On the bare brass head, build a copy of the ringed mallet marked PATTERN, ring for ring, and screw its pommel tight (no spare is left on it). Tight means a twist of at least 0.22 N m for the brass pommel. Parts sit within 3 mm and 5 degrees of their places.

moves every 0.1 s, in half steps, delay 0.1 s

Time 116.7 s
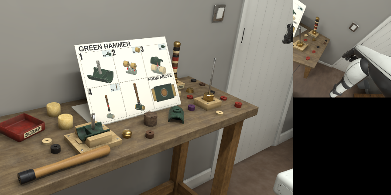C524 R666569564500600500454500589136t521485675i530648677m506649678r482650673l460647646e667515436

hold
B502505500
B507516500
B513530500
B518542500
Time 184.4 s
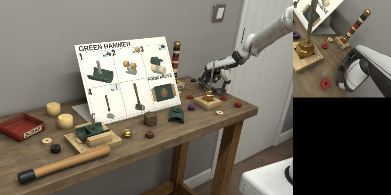C524 R587640593496600502412496547012t525542654i525587656m509563591r485560582l469558574e633529490

R501470498
R501454498
R500446496
R500434496
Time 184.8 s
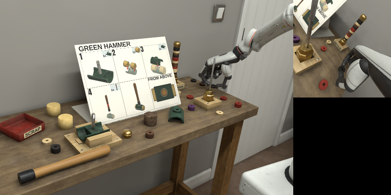C524 R587633592496600502412495547012t525542654i525587656m509563591r485560582l469558574e633528487

R501428494
R501426492
R498424490
R496426489
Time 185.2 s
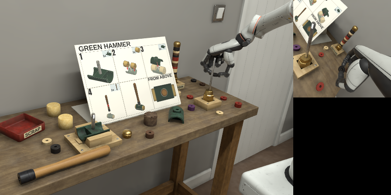C524 R587618591496600503412495547012t525542654i525587656m509563591r485560582l469558574e634524482

R495428487498502499500
R496428483500504500500
R496428479500506500500
R494428473498506499500
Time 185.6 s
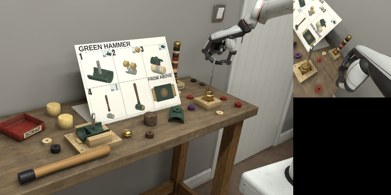C524 R586602588496600503413495549012t525542654i525587656m509563591r485560582l469558574e634521475

R490430472498508499500
R488438462500508500500
R484452452500510500500
R480474439498510499500
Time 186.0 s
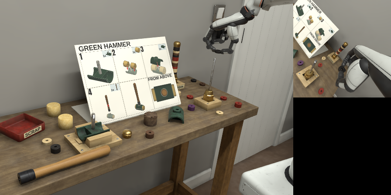C524 R584589581496600503416495554012t525542654i525587656m509563591r485560582l469558574e635518466

R477490431498508499500
R477498431501506498500
R478500430499504497500
R480500439499504497500
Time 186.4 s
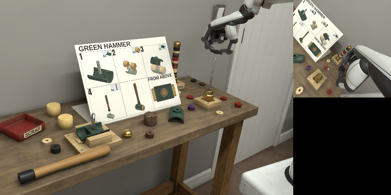C524 R579587567498600503420496560012t525542654i525587656m509563591r485560582l469558574e636515452

R485500450
R489500465498502499500
R494500478
R498500490
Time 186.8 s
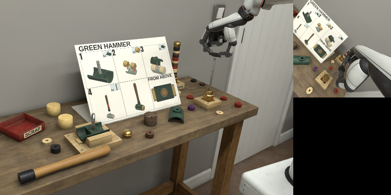C524 R576587557499600503421497561012t525542654i525587656m509563591r485560582l469558574e639514442

hold
hold
hold
hold
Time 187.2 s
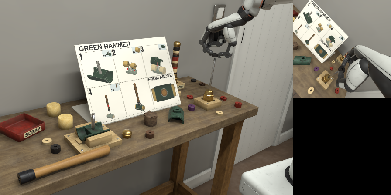C524 R575587557499600502421498561012t525542654i525587656m509563591r485560582l469558574e639514442

R503498499
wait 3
R502500501
R502502501
R502504501t501504499i500497499
R503504499
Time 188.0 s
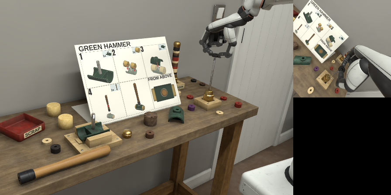C524 R576588557499600502421498561012t525542654i525587656m509563591r485560582l469558574e639514442

R503504499
R503504499
R502506501
R500504500
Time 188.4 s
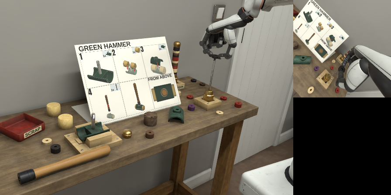C524 R576589557499600502421498561012t525542654i525587656m509563591r485560582l469558574e639514442

R501504498
R501506498t500504499i501496499
R501510498
R501514498
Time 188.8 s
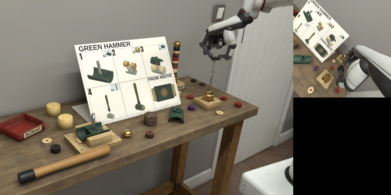C524 R576590557499600503421498561010t525543654i525586656m509563591r485560582l469558574e639514442

R500498500
hold
R503496499
hold
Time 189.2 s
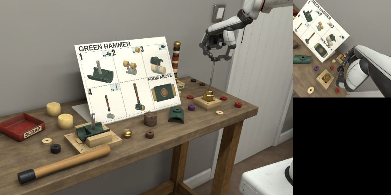C524 R576590557499600502421498561010t525543655i526586656m509563591r485560582l469558574e639514443

hold
hold
R501504498
R501510498
R502514501497500503500
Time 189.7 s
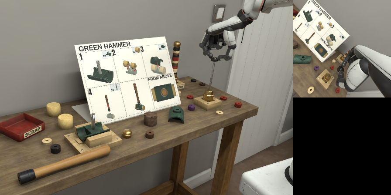C524 R576590557499600502421498561010t525543654i526586657m509563591r485560582l469558574e639514442

R502514501493500506500
R504514502491500507500
R502512501491500507500
R502512501492500508500
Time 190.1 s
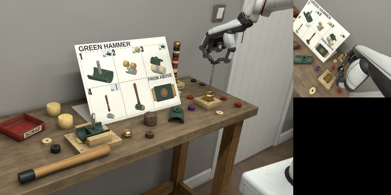C524 R576594557496600498421498561010t525543654i526586657m509563591r485560582l469558574e638514445

R503514499492500508500
R503514499491500507500
R502514501491500507500
R502512501491500507500
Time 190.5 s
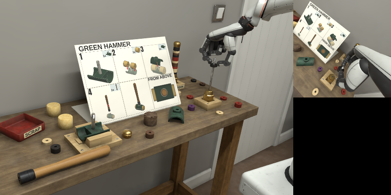C524 R576597557490599492421498561010t525543654i526586657m509563591r485560582l469558574e637515448

R503514499491500507500
R503514499491500507500
R504514502492500508500
R502514501492500508500
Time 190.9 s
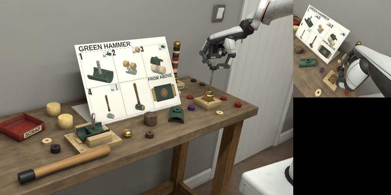C524 R576600557485598485421498561010t525543654i526586657m509563591r485560582l469558574e637515452

R503514499491502507500
R502514501491502507500
R502514501491500507500
R502514501492500508500
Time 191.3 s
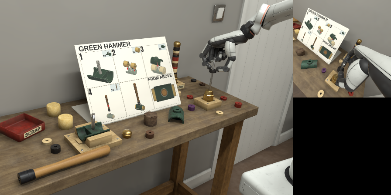C524 R576603557480595478422498562010t525543654i526586657m509563591r485560582l469558574e636516457

R503514499493500506500
R503506499496500505500
hold
R501500498
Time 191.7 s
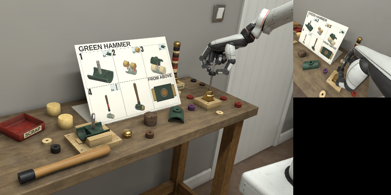C524 R576606557476593473422497562010t525543654i526586657m509563591r485560582l469558574e636517460

hold
hold
hold
R501502498
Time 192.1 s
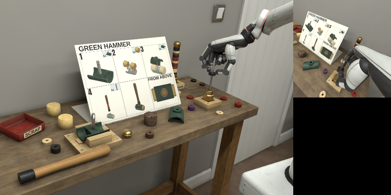C524 R576606557476593473422497562010t525543654i526586657m509563591r485560582l469558574e636517461

R501510498
R501518498
R500522500
R501526498
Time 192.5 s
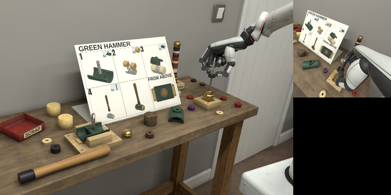C524 R576609557476593473422497562010t525543654i526586657m509563591r485560582l469558574e636517461

R501528498
R503530499
R503530499
R501530498
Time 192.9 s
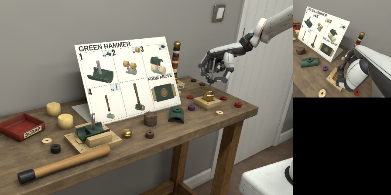C524 R576615557476593473422497562010t525543654i526586657m509563591r485560582l469558574e636517464

R501528498
R501524498t501505499i500496499
R501520498
R501514498t501504499
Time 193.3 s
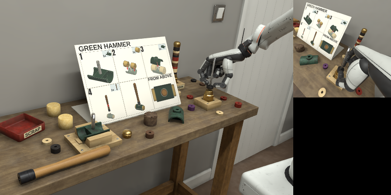C524 R576621557476593473422497562010t525543655i525586657m509563591r485560582l469558574e635518466

R501508498t500503499i500497499m500500502r500500501l501500501
Rm500499503r500499502l501499502
Rm500499504r500499503l501499503
hold
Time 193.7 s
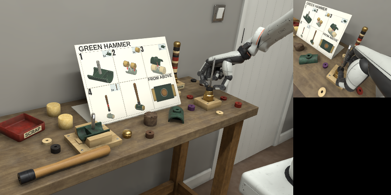C524 R576623557476593473422497562009t525543655i525585657m509563594r486559583l470558576e635518467

hold
Rt500501499i500499499
Rt501500500i500499500m500500499r500500499l500500499
Rt500499500i500501500
Rt500498500i500502500
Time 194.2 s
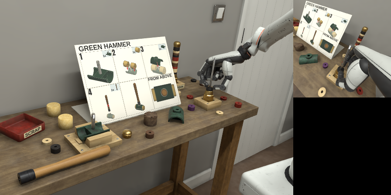C524 R576623557476593473422497562009t525543655i525585657m509562595r486559585l470557577e635518467

Rt500497500i500503500
Rt499494500i499509500m500500504r500500503l500500502
Rt499491501i499511499m500500507l501499506
Rt499495500i499508499m500500508
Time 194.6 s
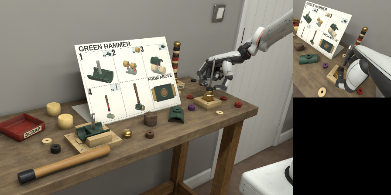C524 R576623557476593473422497562018t525538655i524593657m509562597r486559586l469557578e635518467

Rm500500506r500500503l501498504
Rr500500503l500500502
Rm500500502r500500503l500500502
Rr500500503
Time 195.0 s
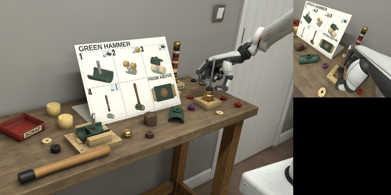C524 R576623557476593473422497562024t524535655i524598656m509562605r486559590l470556584e635518467

R506498502r500499502
R513496510r500499502
R523494523
R531494535r500499501
R530490546501502498500t499496502i499504502
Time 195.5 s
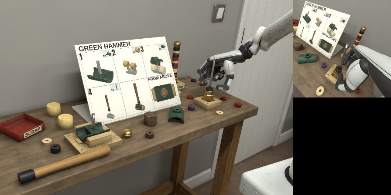C524 R578622560476593473422497562024t524535655i524598656m509562605r486558593l470556584e635519469

R522484555502506494500
R511482555504514491500t499496503i499504503
R503482549507520488500t496497506i498505507
R497484538510524487500t497496508i498505509
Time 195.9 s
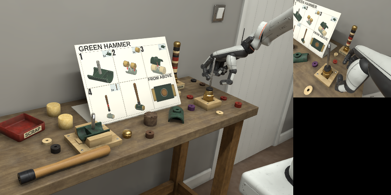C524 R583620571478594475425499566030t523531657i523602659m509562605r486557594l470556584e636521474

R493484532513526486500t499495510i499504509
R491486527513528486500t500497505i500502505
R490486524513528486500t500497507i500503507
R489486519513524486500t500497504i500503505
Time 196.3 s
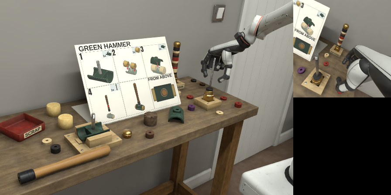C524 R582617580483597485439502579039t521525668i521608670m509562605r486557594l470556584e634520471

R489488515512520488500t503498506i500503505
R491490511508516491500t501498504i500502504
R495494507505510493500t500498503
R497496503503506497500t502498502
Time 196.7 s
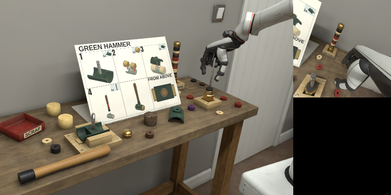C524 R581615584490599493452501588045t522521675i521613677m509562605r486557594l470556584e632519467

Rt502499501
Rt499500500
hold
hold
hold
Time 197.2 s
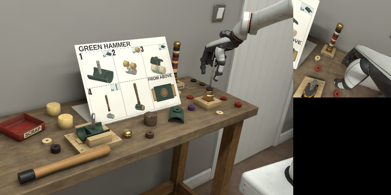C524 R580615585491599495454501589046t521520677i521613679m509562605r486557594l470556584e632518467

hold
Rt500496501i500505501
Rt500485502i500517501
Rt500477501i500522500
Rt501476499i501527497
Rt500480497
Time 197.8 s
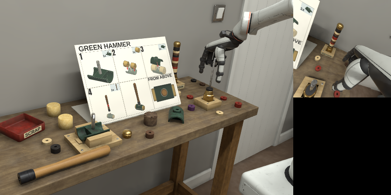C524 R580615585491599495454501589077t521500678i521635679m509562605r486557594l470556584e632518467

hold
hold
hold
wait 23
R495498502503500499500t500509502i500489502
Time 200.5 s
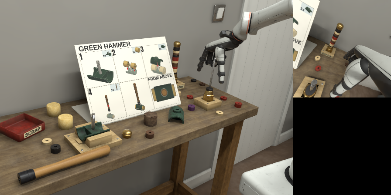C524 R580615585491599495454501589099t521485675i522648676m509562605r486557594l470556584e632518467

R485498504503502497500t500515502i500484502
R475500509503504497500t500514501i500485501
R467504510504506495500t500509500i500489500
R463506506506508496500t500508499i500490499
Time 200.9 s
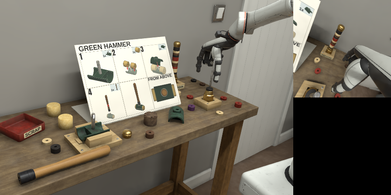C524 R576615586493600497456500590074t522500677i522630678m509562605r486557594l470556584e631519467

R457504499506508496500t500509500i500489500
R455504489506508496500t500510500i500488500
R456504486506508496500t500511500i500487500
R456506481506506496500t500509500i500488500
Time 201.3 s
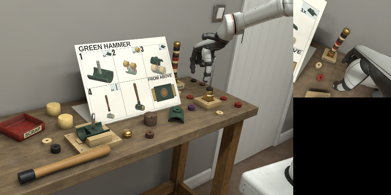C524 R567617586496600501462498592055t522512677i522615678m509562605r486557594l470556584e627520468

R456508481505506498500t500509500i500488500
R459510480503508497500t500510500i500488500
R460510481503508497500t500510500i500495500
R460514481504506500500t500511500i500495500
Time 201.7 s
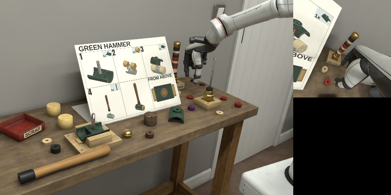C524 R557619583499600504467496594035t522524677i522599678m509562605r486557594l470556584e624520467

R462520482504504502500t500511500
R467528486502504501500t500502499i500494499m500500499r500500499
R472532488502504501500t499501500i499498500m499500500r500500501
R478532491t500502500r500500501
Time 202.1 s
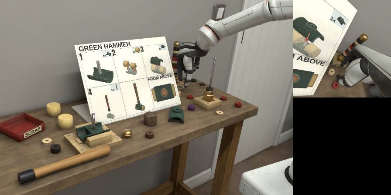C524 R549624580499600506471494595023t522534677i522595678m509562605r486557593l470556584e620521468

R485524494502502501500t500507499i500497499m500500498r500500498l500500499
R491516496t500503500i499500500m500500501r500500499l500500501
R496510498i500501500m500500501r500500501
Rr500500501
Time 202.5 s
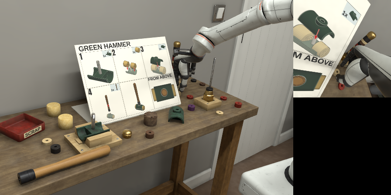C524 R546630578499600507472493596019t521538676i521595678m509561605r486557593l469556584e617522470

hold
R503498499
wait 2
R500502500
R500506500497502501500
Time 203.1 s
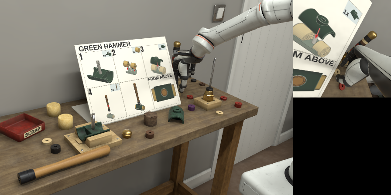C524 R546630579499600507472493596020t521537677i522596678m509562605r486557594l469556585e617522470

R498510499496502500500
R499508502496500500500
R499510502
R502508501498500499500
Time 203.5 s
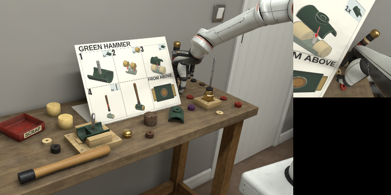C524 R545632579499600504473495596020t521537677i522596678m509562605r486557594l469556585e616523472

R501508498
R501508498
R503508499
R503506499
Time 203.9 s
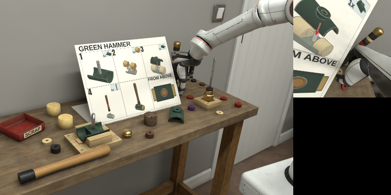C524 R545635579500600503473497596020t521537677i522596678m509562605r486557594l469556585e615524473

R503506499
R503498499i499501501
Ri499502501
hold
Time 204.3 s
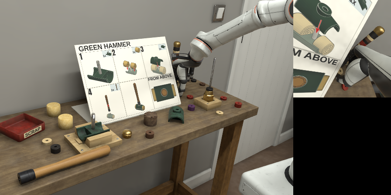C524 R545635579499600504473496596020t521537677i522594678m509562605r486557594l469556585e615524473

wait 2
Ri499502500
hold
R502498496
R502498494i499502500
R502500494
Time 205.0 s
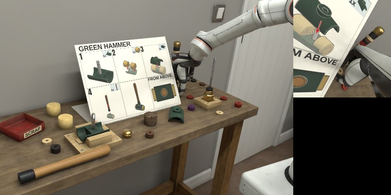C524 R545635579499600504473496596021t521537677i521596678m509562605r486557594l469556585e615524473

R502502496i500500499
R503504497i500499500
R503504497
R503504499
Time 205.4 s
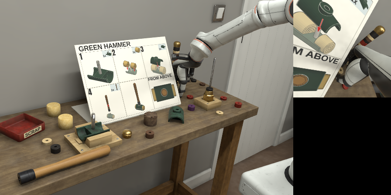C524 R545636578500600504473496596020t521537677i521596678m509562605r486557594l469556585e615524473

hold
R503498499
R501498498
hold
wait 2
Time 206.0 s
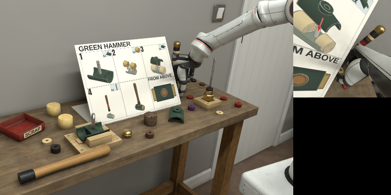C524 R545636578499600504473496596020t521537677i521595678m509562605r486557594l469556585e615524473

hold
Rt500503500i500497500
Rt500506500i500494500
Rt500506500i500494500
Rt500505500i501493500
Rt500505500i501493500
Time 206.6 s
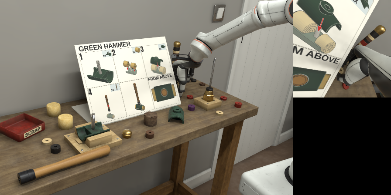C524 R545636578499600504473496596012t521543677i522590679m509562605r486557594l469556585e615524473

Rt500502499i500496499l501500499
Rt500506498i500494498m500500498r500500498l501500498
Rt501510497i501491497m500500495r500500496l501500496
Rt501511497i501491497r500500496
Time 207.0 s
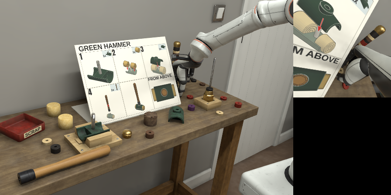C524 R545636578499600504473496596011t521543677i522588679m509562604r486557592l470556584e615524473

Rt501512497i502490497m500500495r500500496l501501496
Rm500500496r500500496l501501496
Rm500500496r500501496
Rm500500496r500501496l500501497
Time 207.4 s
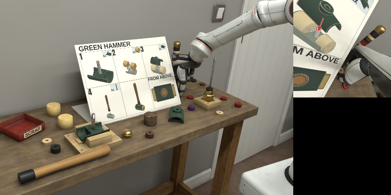C524 R545636578499600504473496596010t521544677i522588678m509562598r486557587l470557578e615524473

R503496499m500500496r500501496l500501497
R503486499m500500496r500501496l500501497
R503474499m500500496l500501497
R505456498m500501496r499502498
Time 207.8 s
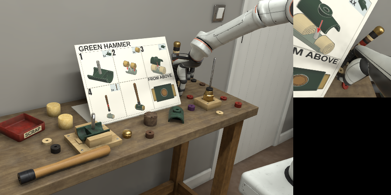C524 R545635578499600504473496596010t521544677i522588678m509562593r486558582l470558574e615524473

R506444496
R509432495
R511424494500498500500m500501499r500502498l500501499
R514420493500496500500
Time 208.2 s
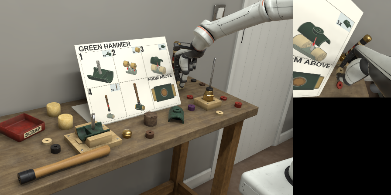C524 R546622577499600504473496596010t521544677i522588678m509563590r486559581l469559573e618521469

R514422493500496500500
R517424492498494499500
R519426491498494499500
R522424490499492502500
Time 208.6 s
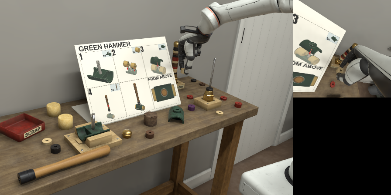C524 R549606576499600504469496595011t521544677i522588678m509564589r486561579l469560572e623519463

R523424488499490502500
R523426488498488499500
R523426486498484499500
R529428484500480500500
